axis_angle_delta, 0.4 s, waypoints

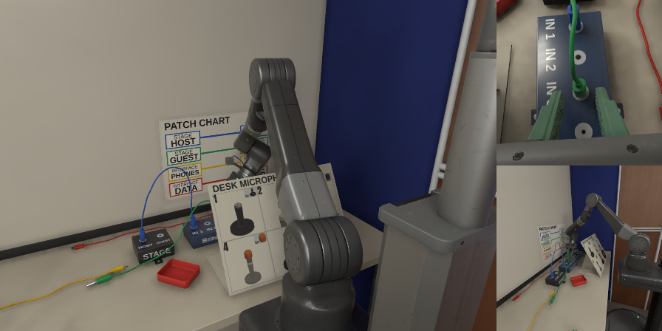R 603 -46 91, -1 61 -79, 100 1 0, 34. Base. Camera -358 388 631, 83 -45 -34, -48 -88 1

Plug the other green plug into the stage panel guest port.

position: -0.1 -1.6 3.1; rotation: 0.11 0.62 -0.77 2.5
base: 0.0 0.0 0.0
